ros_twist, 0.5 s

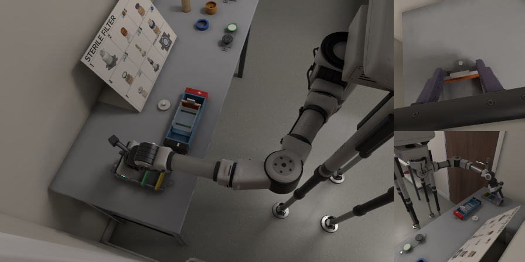R 823 402 864, 65 0 -76, 1 -100 1, 57. Base. Camera 424 632 1778, 18 -41 -89, -95 -32 -4

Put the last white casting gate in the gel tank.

twist: {linear: {x: 0.001, y: 0.000, z: -0.007}, angular: {x: 0.00, y: 0.00, z: 0.00}}
gripper: {position: 0.017}
cmd_vel: {linear: {x: 0.000, y: 0.000}, angular: {z: 0.000}}
